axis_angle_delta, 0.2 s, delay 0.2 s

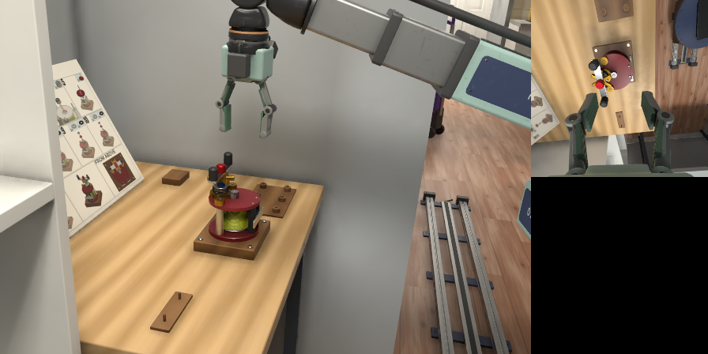R 670 -13 216, 1 0 -100, -97 25 -1, 60. Base. Camera 557 847 466, 8 -93 -36, -99 -10 4

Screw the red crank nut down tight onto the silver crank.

position: -2.7 0.2 2.1; rotation: 0.03 0.99 0.11 0.2
base: 0.0 0.0 0.0
